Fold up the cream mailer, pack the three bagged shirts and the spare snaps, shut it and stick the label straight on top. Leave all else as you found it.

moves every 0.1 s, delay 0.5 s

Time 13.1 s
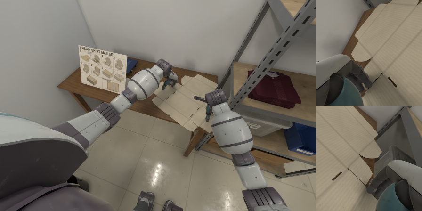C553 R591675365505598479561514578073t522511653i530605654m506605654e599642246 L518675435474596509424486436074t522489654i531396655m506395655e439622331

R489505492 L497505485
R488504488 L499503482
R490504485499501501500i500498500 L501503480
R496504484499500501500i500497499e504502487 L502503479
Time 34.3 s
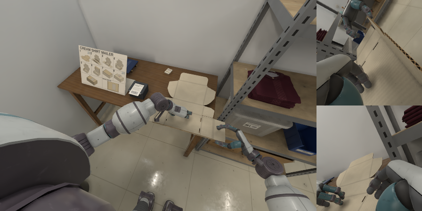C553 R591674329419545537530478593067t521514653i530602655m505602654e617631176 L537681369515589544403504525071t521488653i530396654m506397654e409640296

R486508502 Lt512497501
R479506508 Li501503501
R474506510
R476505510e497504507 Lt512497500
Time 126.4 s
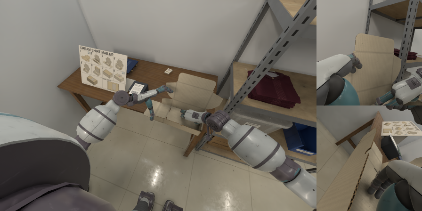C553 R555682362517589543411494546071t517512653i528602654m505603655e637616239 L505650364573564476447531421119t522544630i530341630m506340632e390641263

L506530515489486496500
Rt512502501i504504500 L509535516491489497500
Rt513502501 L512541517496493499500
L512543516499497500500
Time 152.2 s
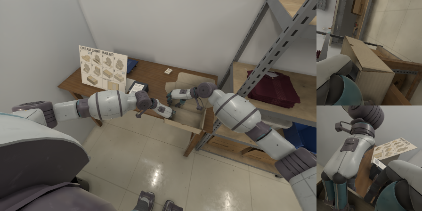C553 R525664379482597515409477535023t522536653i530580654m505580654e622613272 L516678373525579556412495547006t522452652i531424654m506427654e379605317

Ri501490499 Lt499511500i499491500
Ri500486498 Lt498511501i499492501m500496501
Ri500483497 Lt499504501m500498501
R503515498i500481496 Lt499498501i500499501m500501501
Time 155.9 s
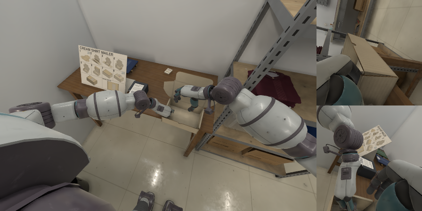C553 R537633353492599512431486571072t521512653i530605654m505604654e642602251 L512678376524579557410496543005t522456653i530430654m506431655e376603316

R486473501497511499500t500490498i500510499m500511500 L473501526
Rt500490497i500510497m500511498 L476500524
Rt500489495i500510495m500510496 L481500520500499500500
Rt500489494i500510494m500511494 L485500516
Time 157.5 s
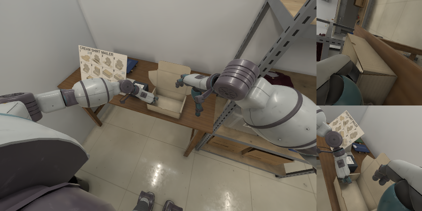C553 R534608344497600506461493592119t521473644i530643645m506644647e638600263 L487678401523579557409497542008t521456653i527428654m506429655e370593317

hold
L499498499
L498488496
L497475492
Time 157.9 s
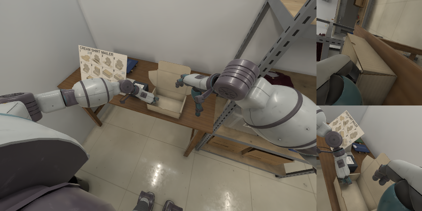C553 R534608344497600506461493592119t521473644i530643645m506644647e638600263 L487678401523579557409497541023t521463653i529419654m506421655e370594317

L496460487
L494454481t500501500i500499501m500498500
L491460473498498498500t500505500i500495501m500495500
L488474467497496496500t500506500i500494500m500494500
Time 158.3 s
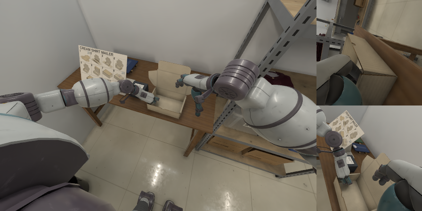C553 R534608343497600506461493592119t521473644i530643645m506644647e638600263 L487676400523579557409496542025t521465653i529419654m506420655e369592317

L489486469495492493500
L492490474494488491500
L496493477493486489500
L499495476493486489500
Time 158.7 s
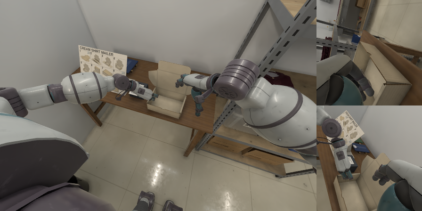C553 R534608344497600506461493592119t521473644i530643645m506644647e638600263 L484658391523579557408498539031t521468653i530416655m506416655e360582314

L502496476493486489500
L505496476494487489500e491504482
L505497478495488490500e493511480
L505498481495489491500e495518477
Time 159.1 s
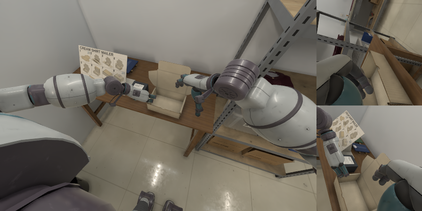C553 R534608344497600506461493592119t521473644i530643645m506644647e638600263 L481654380524580555403513523037t521471653i530413654m506413655e352575306

L505499482495490492500e496524473
L505498483495489492500e498529469
L506500482495488491500e501535464
L508499480494487490500e504542456
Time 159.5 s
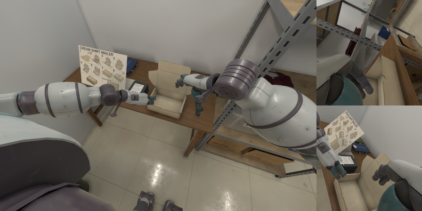C553 R534608343497600506461493592119t521473644i530643645m506644647e638600263 L483653370525582552404528503037t521471653i530413654m506413655e348576298

L508498478494486490500
L508500476494486490500
L508500475494486490500
L508500477494485489500
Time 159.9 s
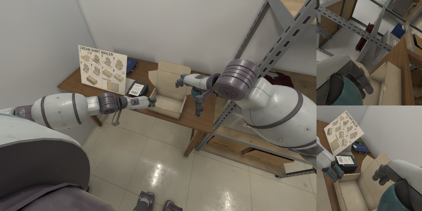C553 R534608343497600506461493592119t521473644i530643645m506644647e638600262 L485652364527582550408538488037t521471653i530413654m506413655e347587286

L508500477494485489500
L509500477493485489500
L510499476493485490500
L510499476494486490500
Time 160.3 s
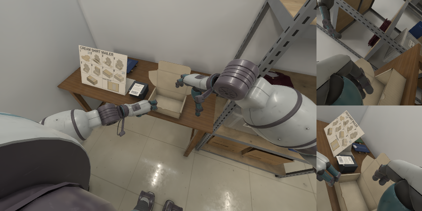C553 R534608344497600506461493592119t521473644i530643645m506644647e638600263 L488652355530583548419548467037t521471653i530413654m506413655e353607265

L509499477494486490500
L506499484496490493500
L503499493498495497500
hold
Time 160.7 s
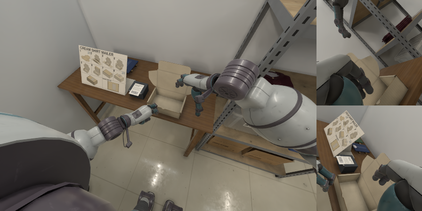C553 R534608344497600506461493592119t521473644i530643645m506644647e638600263 L492652344533582546438556444037t521471653i530413654m506413655e367626237

hold
hold
hold
R501498500 L501499500
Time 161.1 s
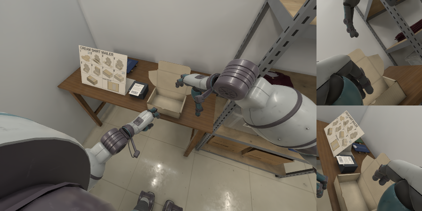C553 R534608344497600506461493592119t521473644i530643645m506644647e638600263 L494651339535582546450558435037t521471653i530413654m506413655e381633218

L501499500
hold
hold
hold
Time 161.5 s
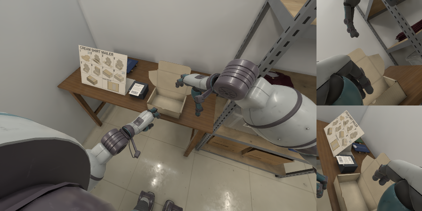C553 R534608344497600506461493592119t521473644i530643645m506644647e638600263 L494651339535582546450557435037t521471653i530413654m506413655e381633217

L500499500
Re506490503
Re512478505
Re516471505
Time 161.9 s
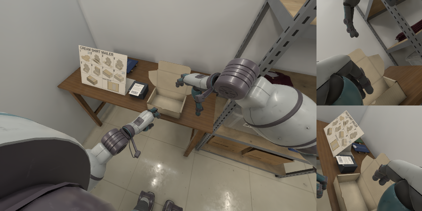C553 R534608344497600506461493592119t521473644i530643645m506644647e638600263 L495651339535582546450557435037t521471653i530413654m506413655e382634217

Re515469504
Re514469504
R500499500500500500500e513468504
Re511469504
Re511469503
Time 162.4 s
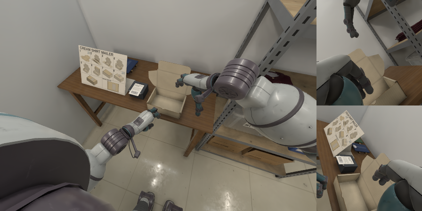C553 R534608344497600506461493592119t521473644i530643645m506644647e642592264 L494651339535582546450557435037t521471653i530413654m506413655e381633217

Re510469503
Re509469504
Re508469504
Re507470504
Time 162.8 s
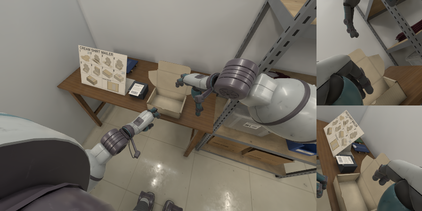C553 R534608344498600507461493592119t521473644i530643645m506644647e647580266 L495650339535582546450558435037t521471653i530413654m506413655e381634217

Re505470504
R500500500e504470504
Re503478502
hold
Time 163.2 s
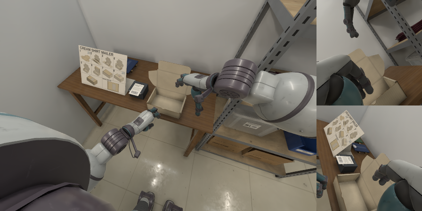C553 R534608344498600507461493592119t521473644i530643645m506644647e651567268 L494651339535582546450557435037t521471653i530413654m506413655e381633217

hold
hold
hold
B501501501
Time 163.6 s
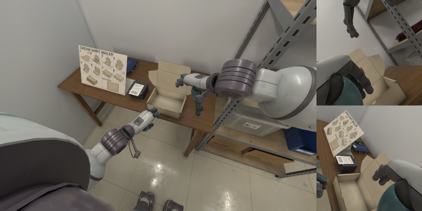C553 R534608344498600507461493592119t521473644i530643645m506644647e652556270 L495651339535582546450557435037t521471653i530413654m506413655e382634217

B503504502
B506507503
B508511505
B511514507
B513517508
